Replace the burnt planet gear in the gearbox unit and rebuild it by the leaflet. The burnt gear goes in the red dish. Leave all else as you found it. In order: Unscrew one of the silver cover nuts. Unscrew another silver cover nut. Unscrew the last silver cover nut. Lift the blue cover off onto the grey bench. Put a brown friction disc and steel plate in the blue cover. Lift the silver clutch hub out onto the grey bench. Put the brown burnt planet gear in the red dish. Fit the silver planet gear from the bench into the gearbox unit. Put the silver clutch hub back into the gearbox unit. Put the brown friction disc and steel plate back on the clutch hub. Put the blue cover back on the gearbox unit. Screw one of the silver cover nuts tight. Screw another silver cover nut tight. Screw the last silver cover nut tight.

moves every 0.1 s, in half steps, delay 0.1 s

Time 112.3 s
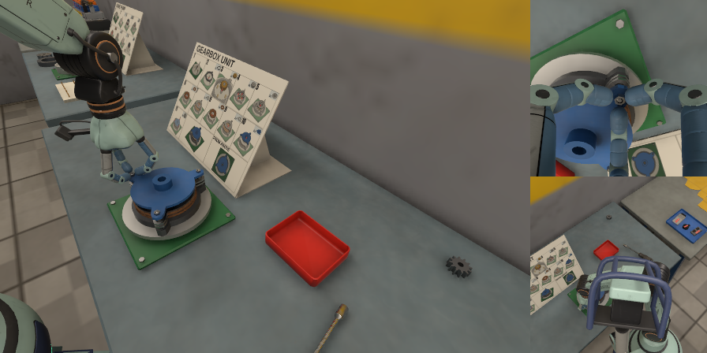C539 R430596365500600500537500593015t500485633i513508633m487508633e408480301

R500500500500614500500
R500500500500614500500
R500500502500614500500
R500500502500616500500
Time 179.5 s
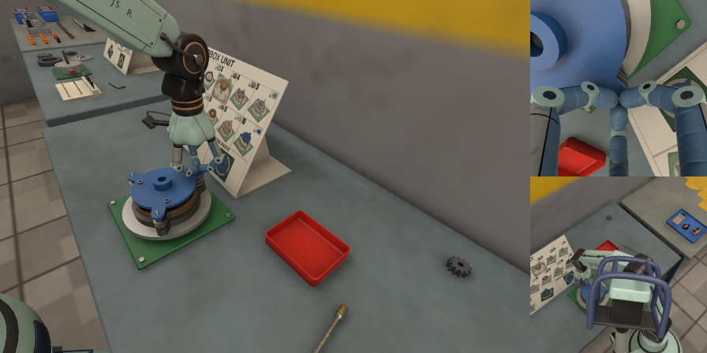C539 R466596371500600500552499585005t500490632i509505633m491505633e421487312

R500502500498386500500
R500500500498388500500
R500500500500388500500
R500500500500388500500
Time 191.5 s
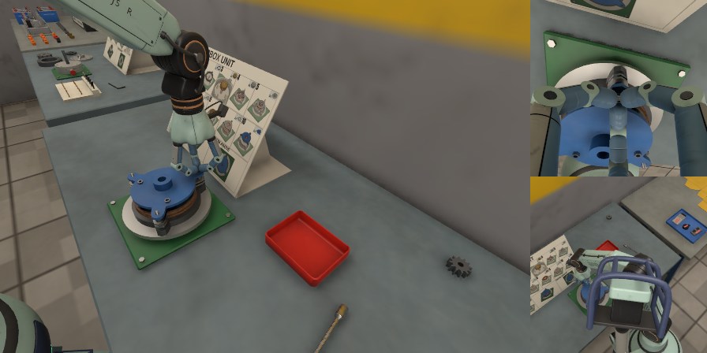C539 R466595371500600499545499411005t500490633i509505634m491505634e421487312

R498502500500388500500t500505497i493497494m506497494
R500502500500388500500t500506497i491495493m507496494
R500500500500388500500
R500500500500390500500t500505497
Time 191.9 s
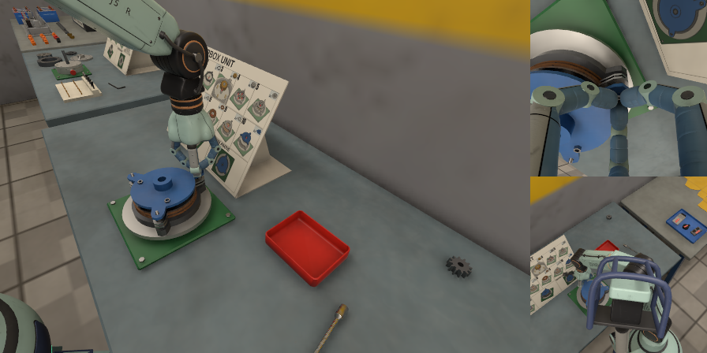C539 R466595371501600500594499465005t500490632i510505633m492505633e421487312

R500500500500386500500
R500500500498388500500
R500500502498388500500
R500500500500388502500
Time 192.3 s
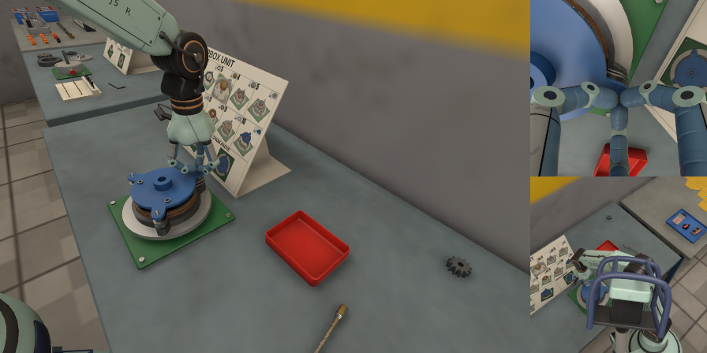C539 R466595371501600500583499556004t500490632i509505633m492505633e421487312

R500500500500386502500
R498502500500386500500
R498502500500388500500
R498502498500388500500
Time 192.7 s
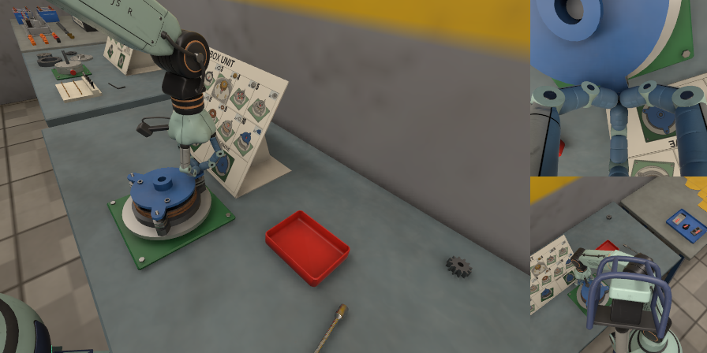C539 R466595371500600500512500599004t500490633i509505633m491505633e421487312

R498502498500386500500
R498502498500388500500
R500502498500386500500
R500502498500386500500
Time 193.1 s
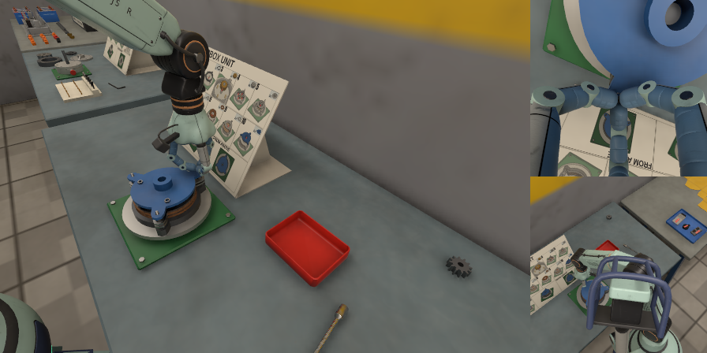C539 R466595371500600501434499575004t500490633i509505633m491505633e421487312

R500502498500386500500
R498500498500388500500
R498500498500386500500i492496494m508494494
R498500500500388500500
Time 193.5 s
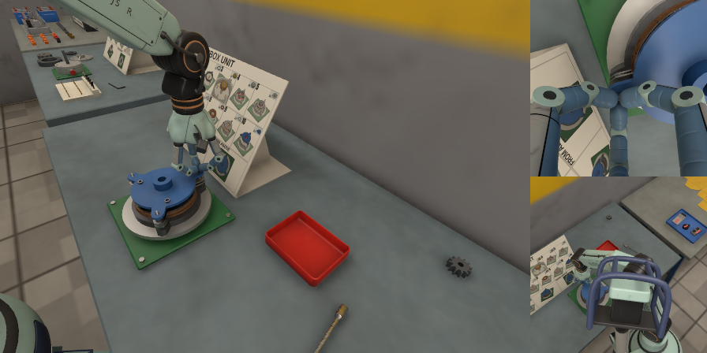C539 R466595371499600500400499499004t500490633i509505633m491505633e421487312

R498500500500396500500
R498500500500434500500
R498500500500476500500
hold
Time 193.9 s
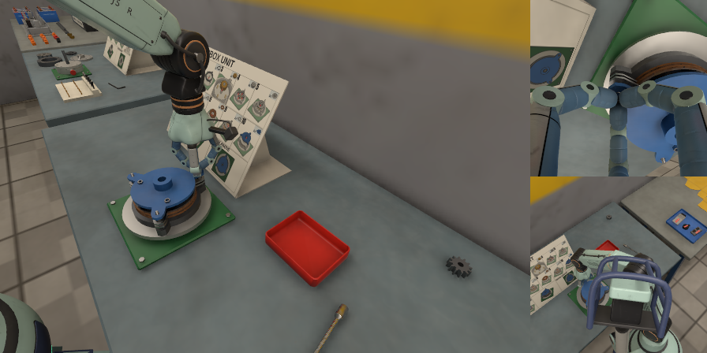C539 R466595371499600500422499437004t500490633i509505633m491505633e421487312

hold
Rt500504497i494498495m506496495
R498502500500506498500t500501499i498499498m502499498
R498502500500510498500t500499500i501501500m499501500
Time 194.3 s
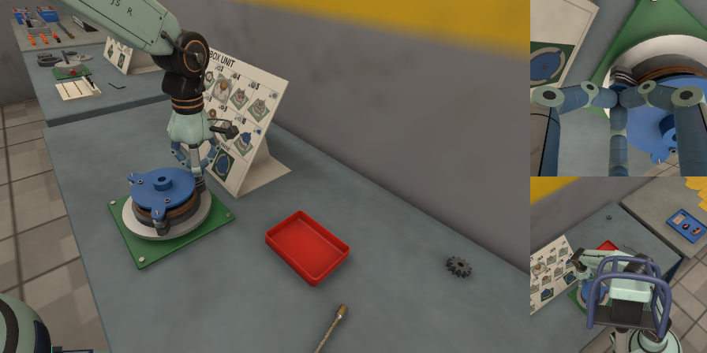C539 R466595371499600500425499433004t500490633i509505633m491505633e421487312

R498502500500520500500t500497500i503502500m497502500
R500500500500558500500t500495500i504503500m495503500
R500500500500596500500
R500500500500610500500t500498500
